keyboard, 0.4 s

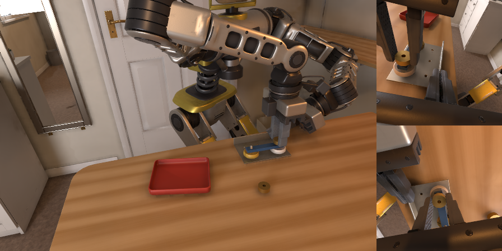R 197 363 521, 1 100 1, 19 1 -98, 25. L 201 387 586, -88 45 -14, -15 0 99, 3. Base. Camera 1189, -5 51 86, 100 9 0

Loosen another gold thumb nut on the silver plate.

R> z14 L> x2
